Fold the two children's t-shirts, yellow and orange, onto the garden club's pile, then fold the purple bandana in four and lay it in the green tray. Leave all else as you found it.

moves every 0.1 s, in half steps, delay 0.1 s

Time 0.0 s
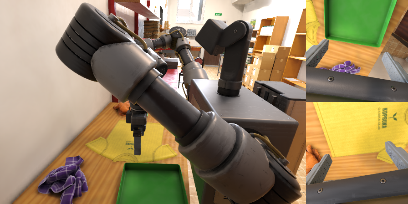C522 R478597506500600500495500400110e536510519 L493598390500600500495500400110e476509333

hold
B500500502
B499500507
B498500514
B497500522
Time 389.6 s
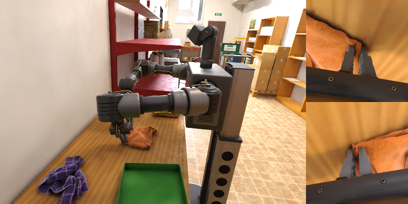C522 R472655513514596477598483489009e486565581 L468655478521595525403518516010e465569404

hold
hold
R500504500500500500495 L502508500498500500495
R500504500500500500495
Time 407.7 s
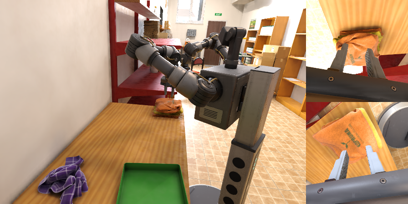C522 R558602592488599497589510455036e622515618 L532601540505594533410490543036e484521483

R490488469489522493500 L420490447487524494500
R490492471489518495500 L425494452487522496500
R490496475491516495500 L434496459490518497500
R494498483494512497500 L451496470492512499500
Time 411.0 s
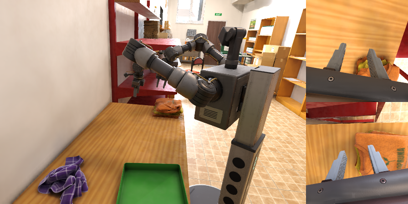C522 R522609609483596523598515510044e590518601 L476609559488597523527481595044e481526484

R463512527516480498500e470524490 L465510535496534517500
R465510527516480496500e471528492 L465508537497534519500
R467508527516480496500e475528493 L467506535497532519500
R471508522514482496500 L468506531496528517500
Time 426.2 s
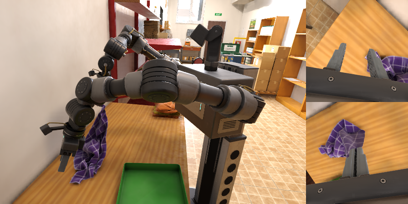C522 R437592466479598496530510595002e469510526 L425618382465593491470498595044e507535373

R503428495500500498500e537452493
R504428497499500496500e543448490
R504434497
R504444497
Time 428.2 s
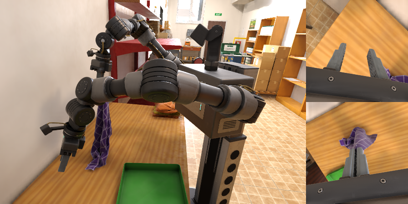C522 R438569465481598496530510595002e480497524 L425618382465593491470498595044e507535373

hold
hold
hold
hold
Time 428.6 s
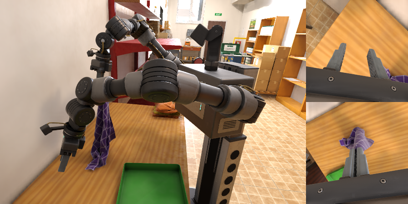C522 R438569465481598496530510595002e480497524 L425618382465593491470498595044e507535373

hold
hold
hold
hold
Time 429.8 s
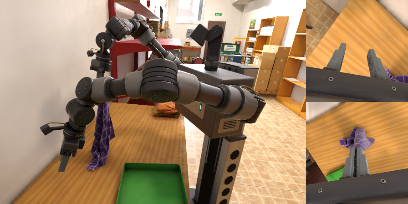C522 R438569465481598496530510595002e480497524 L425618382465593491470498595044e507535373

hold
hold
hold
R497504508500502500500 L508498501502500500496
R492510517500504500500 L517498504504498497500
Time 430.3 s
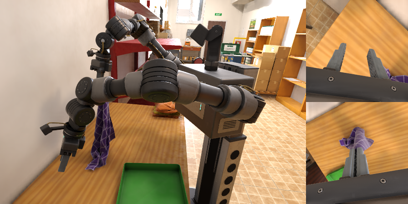C522 R438569465481598496530510595002e480497524 L425618382465593491470498595044e507535373

R488520532500508502500 L531496506504496497500
R483528541500510502500 L544496508505494495500
R481534551501512504500 L556496510507492493500
R479536555501512504500 L562496513509492491500
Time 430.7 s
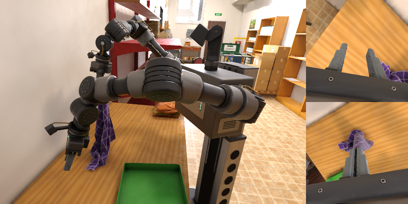C522 R436572470480598497534510594002e478499528 L430617383466594493467496594040e509533369

R480538557501512504500 L567496515509494491500
R479538555501512504500e490518544 L567496515509494493500
R481538555501512504500e492516542 L565498517509496491500
R483540555501512504500 L565500519509496491500
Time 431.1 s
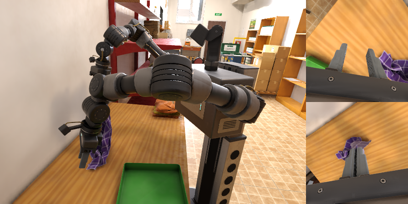C522 R432580481478597499541511591002e475503537 L442617386471596496463492592040e514530361

R486540557501512504500 L566498521509498491500
R484540559501512506500 L566500523509500491500
R484540557501510506500 L566500523509500491500e523490475
R483540555501510504500 L564504521511500490500e521494477
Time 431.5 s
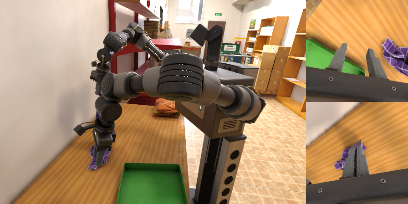C522 R429588492475597501548512587002e473507545 L455616390477597502460489591040e519529355

R484544557501510504500 L566504521511500490500
R484544557499512504500 L568506523513500490500
R485544555499510504500 L568504523513500490500
R489540552501510504500 L566506523513502490500
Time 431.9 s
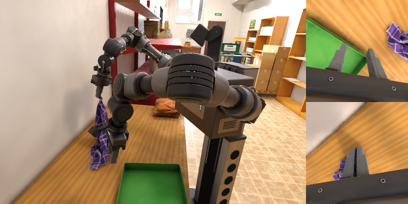C522 R425596503472596503554513583002e471513554 L468617394482598508460485590040e524528350

R490534546501508504500e500518530 L556506522511502490500
R491530540501508504500 L547508520509502493500
R494522529 L534506513507500495500
R497516521500504502500 L525504509506500497500
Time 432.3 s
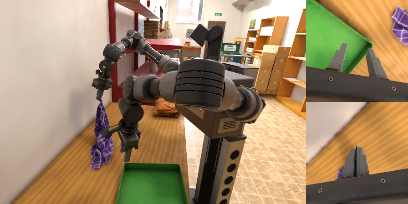C522 R423603512470595504558515580002e471517560 L479618399488598516459481589040e527530345

L513502504504500497500
hold
hold
hold
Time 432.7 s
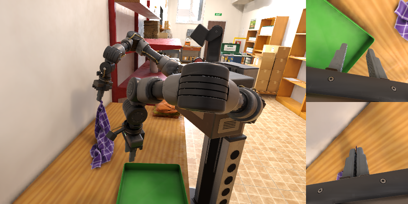C522 R423605515469595505559515579002e471519562 L483619400490598519459479589040e528531343

hold
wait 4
R497494496498500500500
R497486490
R495474478
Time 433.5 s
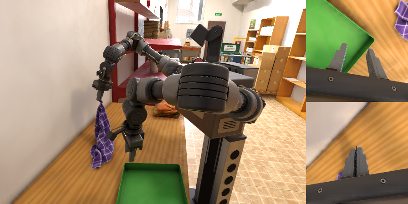C522 R422605515469595504559516579002e471519562 L483619400490598519459479589040e528531343

R494464471498500502500
R489458465 L502500500
R489456463499500504500
R489454463
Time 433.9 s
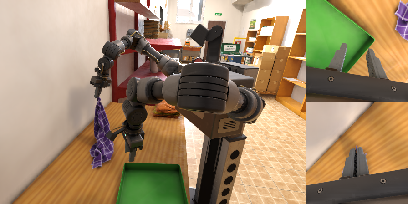C522 R421598509468595503559517579002e471516559 L483619400490598519459479589040e528531343

R491456463498500502500
R491460465498500502500
R490466471498500502500
R491474479498500502500
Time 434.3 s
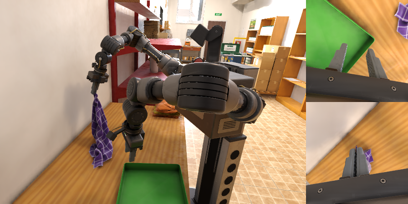C522 R419590502466594502559519579002e472511552 L483619400490598519459479589040e528531343

R494480485e506486487
hold
hold
R500500500
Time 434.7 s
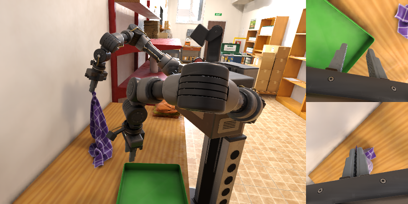C522 R418586499466594502558520579002e473509549 L483619400490598519459479589040e528531343

hold
R500500500
hold
hold
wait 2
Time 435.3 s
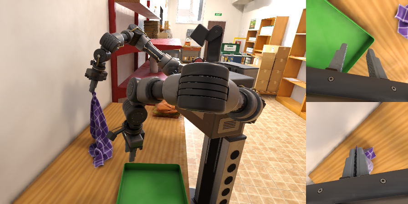C522 R418586499466594502558520579002e473509549 L483619400490598519459479589040e528531343

R500500498
R499500496 B500500498
R499500494500498500500 L498500502 B500500496
R499500494 L497500506500502500500 B500500494
R499500494 L495500509 B500500492
R499500490500498500500 L495498509500502500500 B500500490
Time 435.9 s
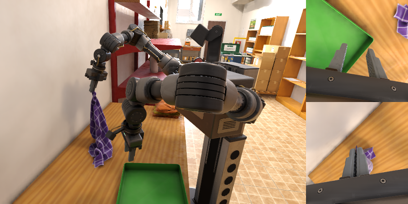C522 R418587500466594502558520579002e473509549 L482619401490598519460479589040e527531344

R498498484 L495498507500502500500 B500500488
R497498476500496500500 L495500507 B500500487
R496498472498494500500 L497500505500502500500 B500500486
R496500468498494500500 L497500506 B500500484
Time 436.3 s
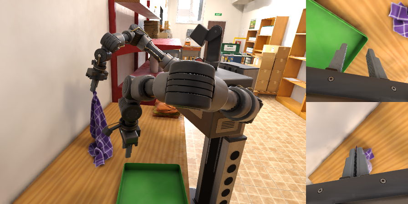C522 R418586502466594503560520578002e475509551 L478619406491598519464479591040e521531347

R495500466500494500500 L497500506 B500500483
R495500462500494500500 L497500506500502500500 B500500481
R492500459500494500500 L497500505 B500500480
R492500455500492500500 L499500504 B500500479
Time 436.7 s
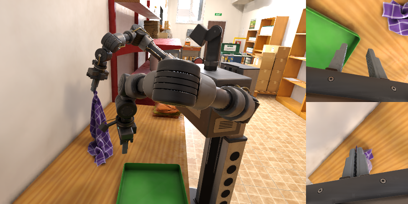C522 R419586504466594503561520577002e477509551 L475619413492598520470479593040e514531352

R491500451500492500500 L499500504 B500500479
R493500449500490502500 L499500504 B500500478
R491498447500490502500e494496456 L499498504500502500500 B500500477
R491498447500490500500e494496454 L499498504 B500500475
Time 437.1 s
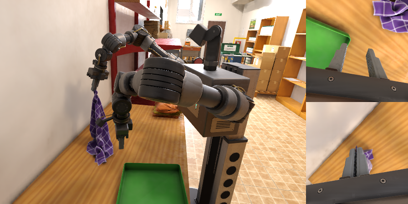C522 R419587505466594503561520577002e480510550 L470619421494598520476479595040e506531357

R490498445498492500500e492500455 L499500504 B500500475
R492500443498490500500 B499500476
R489500439500490500500 B499500476
R489500439500490500500 B500500475
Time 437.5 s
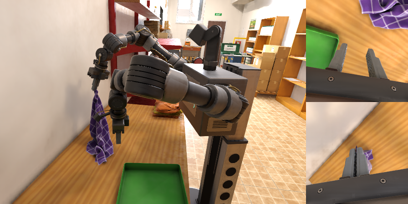C522 R419586507466594503562520576002e484509549 L467619431495598521484479597040e497531364

R489500439500490500500 L500498500 B500500475
R490500441500490500500 B500500477
R489500439500490500500 L500500500 B500500477
R489498439500488502500 L502500498 B500500476
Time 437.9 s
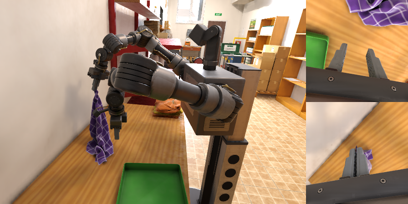C522 R419587507466594503562520576002e487511547 L464619439497598521491479597040e490531371

R490500441498490502500 B500500477
R490500443498490500500 L502500498 B500500479
R490500445500490500500 L502500498 B500500480
R490500445500490500500 L501500496 B500500481
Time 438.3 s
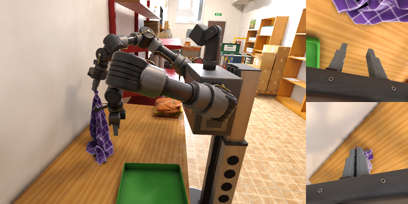C522 R419587507466594503562520576002e490512544 L462619447498598521498479598040e483531377

R491498449500492500500 L501498494500498500500 B500500482
R491498451500492500500e498502456 L501498494 B500500484
R492498455500492502500e498502458 L501500494 B500500485
R494500458500492502500e499504464 L501500494e504494497 B500500487
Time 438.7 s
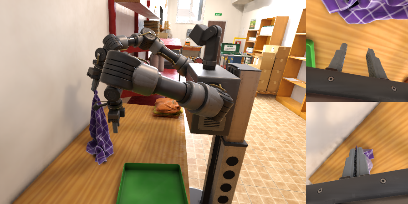C522 R419586505466594503561520577002e493514540 L461619453499598521502479598040e478531382

R495500462500494500500 L501500494500498500500 B500500488
R495500466500494500500 L501498494 B500500490
R496500470 L503500494500498500500 B500500492
R494500475500496500500 L503500492500498500500 B500500493
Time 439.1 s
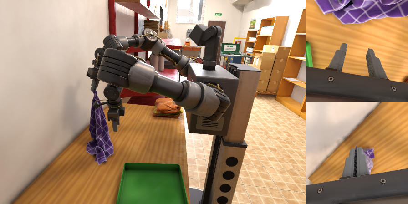C522 R418586504466594503560520577002e495515537 L460619456500598521505479598040e476530385

R497500478500496500500 L501500492 B500500495
R498500482 L501500492500498500500
R498500484500498500500 L501500492500498500500
R498500488500498500500 L503500492
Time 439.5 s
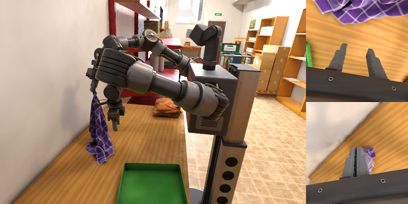C522 R418587502466594502559520578002e495516534 L460619456500598521505479598040e475530385

R499498492 L501500492500498500500
hold
hold
R500500500
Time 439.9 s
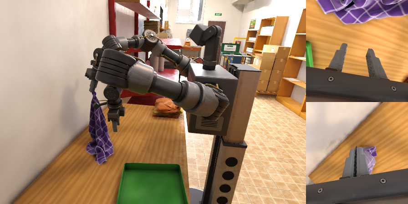C522 R418586500466594502559520579002e495516532 L460619455499598521504479598040e475530384

hold
hold
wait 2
L500500502500494500500
R500498498 L500500502500488500500
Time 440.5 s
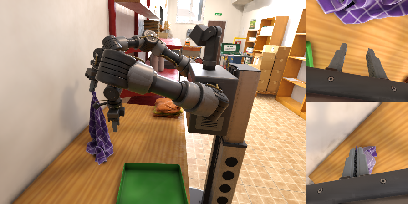C522 R418586500466594502559520579002e495516532 L460619455499598521504479598040e475530384

R499498496 L501502504500480498500
R499498494498498500500 L501504506502472498500
R499498492 L499506508502466498500
R499498492498498500500 L499506508502462498500
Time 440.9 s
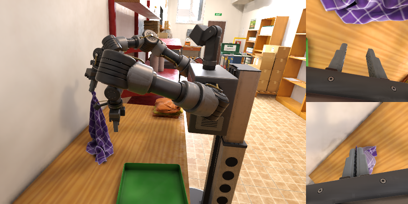C522 R418586499465594502558520579002e495516532 L460619456498598521492479597040e475531384

R499498492498498500500 L499506510502462498500
R499500492 L499506510502462498500
R499498492498498500500 L499508510504462497500
R499498492498498500500 L499508510504462497500
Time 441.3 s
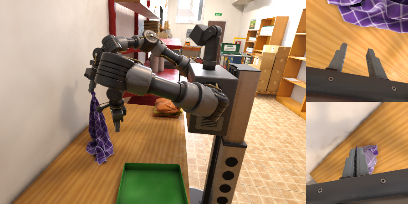C522 R417586497465594500557521579002e495516531 L460621457494598521467478592040e474532385

R499498492496498501500 L499508510504462499500e496504513
R499498492 L497508510504462499494e496500513
R499498494498498500500 L497508510504460497500
R499498492 L497508510506460497500
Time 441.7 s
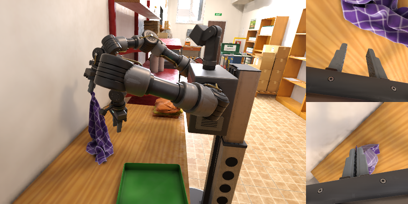C522 R417586496465594498556523580002e495517531 L460622459489597522444476579040e473534387

R499500492498498500500 L497510508506462497504
R499500492 L497510508506464499500
R499498492498498500500 L497510508506462497500
R499498494498498500500 L497510510506462497500
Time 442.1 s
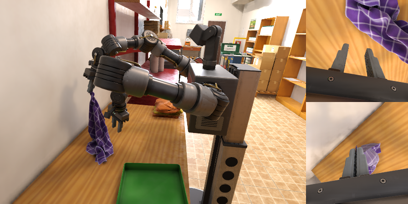C522 R417586494465594497555523580002e494517531 L459624461485596522425475561034e472535389

R499498492 L495510511508462497500
R497500492498498500500 L495510511508462499500
R497500492 L497510510508462499500e496504515
R499498492498498500500 L497512510508462499500
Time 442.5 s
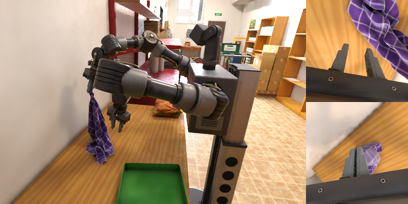C522 R416586493465594495554524580002e494517530 L458626463481596522411474538034e470538391

R499498492 L496512513508462499500
R499498492498498502500 L496512513510462497500
R499500492498498502500 L496514513510462497500
R499500492 L496514513510462499500
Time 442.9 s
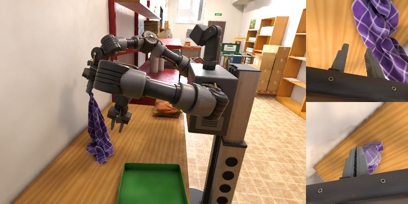C522 R416585491465593494553525581002e494518529 L458629465477595522404474512034e469539394

R499500494498498500500 L494512513510464499500
R499500494 L493512511512464498500
R499498494498498500500 L493512511512464498500e496510513
R499498492 L493514511512464498500e496508517
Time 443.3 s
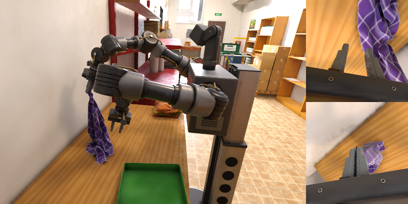C522 R416585490464593492552527581002e494518529 L456631468473594522404475486034e468543397

R501498492498498500500 L492514513512462498500
R501500492498498500500 L492516513512462496500
R499500492498498500500 L492516515514464498500
R499500492498498500500 L492518513514464498500
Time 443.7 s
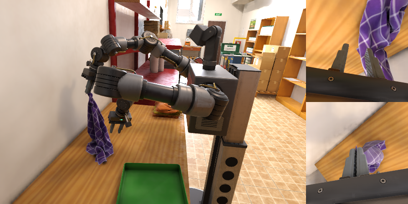C522 R416585488464593491551527582002e494518529 L455634470468592522411479460034e467545400

R499500492 L492518513514464498500
R497500492498498500500 L492516513514464498500
R497498492 L492516517514464498500
R499498494498498500500 L490516518514464498500
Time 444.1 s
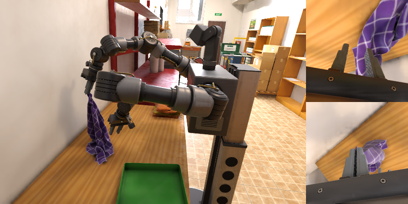C522 R415585487464593490550528582002e494519528 L453638473464591522423485438034e466549403

R499498494 L488516516516464498500
R499500494498498502500 L490516514516466498500
R499500494 L492516513514470498500e498516512
R499498494 L491514511512474500500e498510516
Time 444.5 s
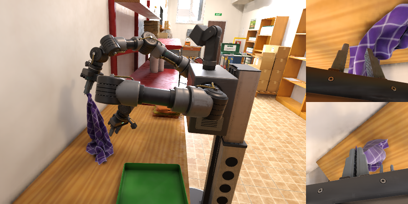C522 R415585486464593488549529582002e494519528 L451641476460589522440494420034e465554406

R499498496 L493510509510480501500
L497508505506486499500
L498504502
L500500502502498500500
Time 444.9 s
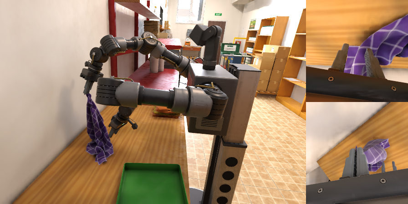C522 R415585485464592488549530582002e494519527 L450643478457588522453500412034e465556409

hold
L500500500
hold
hold
L497502505
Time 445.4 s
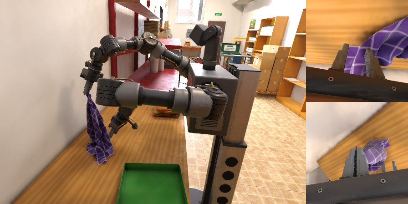C522 R415585485464592488548530582002e494519527 L449644478457588523454500411034e465556409

L492506513
L483512523
L476518528
L469522527
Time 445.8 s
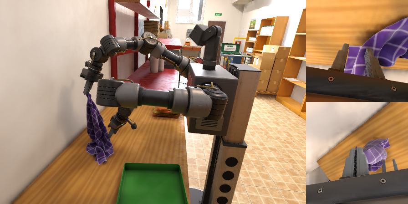C522 R415585485464592488548530582002e494519527 L448645480457588523454500411034e465558410

L467524525
L467524523
L468526519
L472522514
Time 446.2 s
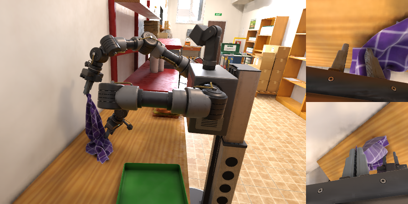C522 R415585485464592488549530582002e494519527 L442649485458588523453500411034e465562414

L477518509
L483516506
L487514506
L488512504
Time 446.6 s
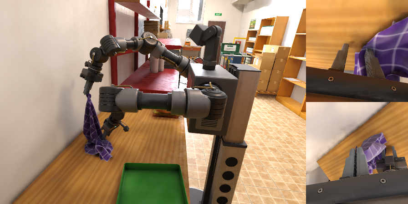C522 R415585485464592488548530582002e494519527 L437653487458588523453500411034e465566416

L492510501
L496508501
hold
hold
